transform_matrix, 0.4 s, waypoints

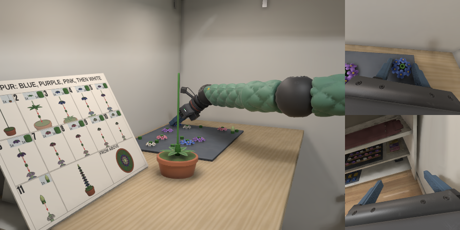R 454 -243 564, 84 0 -54, 0 -100 0, 110. L 1162 -115 785, 76 -8 -64, -11 -99 0, 52. Base. Camera 492 1173 1082, 46 -87 -18, -88 -47 1
right matrix: 0.542 0.000 0.840 0.454 0.000 -1.000 0.000 -0.243 0.840 0.000 -0.542 0.564; gripper: 0.110
left matrix: 0.638 -0.106 0.763 1.162 -0.069 -0.994 -0.080 -0.115 0.767 -0.001 -0.641 0.785; gripper: 0.052
base: 0.000 0.000 0.000

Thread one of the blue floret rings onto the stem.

right matrix: 0.542 0.000 0.840 0.454 0.000 -1.000 0.000 -0.243 0.840 0.000 -0.542 0.565
left matrix: 0.638 -0.106 0.763 1.161 -0.068 -0.994 -0.081 -0.115 0.767 0.000 -0.641 0.795; gripper: 0.048
